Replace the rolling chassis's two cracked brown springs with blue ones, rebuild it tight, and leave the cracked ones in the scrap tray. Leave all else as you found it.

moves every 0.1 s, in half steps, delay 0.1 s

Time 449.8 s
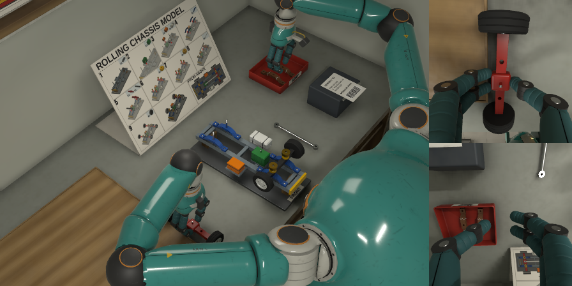C548 R545796597500600500438500422027t500477645i512521647m488522647e617749579 L481820472502600501566498575023t500521645i512480647m488480647e455756401

Lt500475488i500520492m500521492
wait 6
L500496500
L500488500500498500500
L500468502500494500500
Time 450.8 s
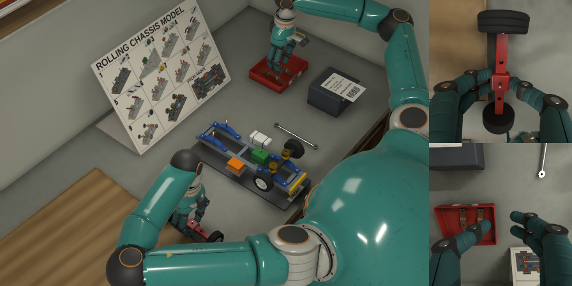C548 R545796597500600500438500422027t500477645i512521647m488522647e617749579 L481820472502600501566498575022t500519644i512480646m488481646e455756401

L500452502498490502500e502472502
L500444500498488502500
L498444502498486502500
L497454512498482502500
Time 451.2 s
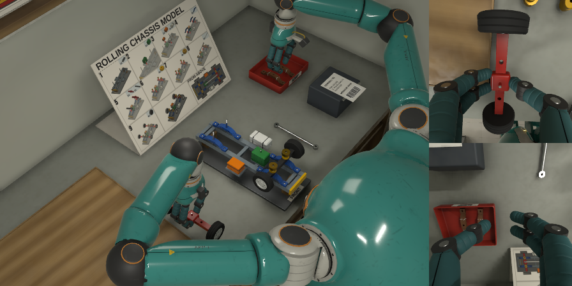C548 R545796597500600500438500422027t500477645i512521647m488522647e617749579 L481810472501600501561499580022t500519644i512480646m488481646e456751401

L498466524498476500500
L499474534500470500500
L498478542500466500500
L496480545500464500500
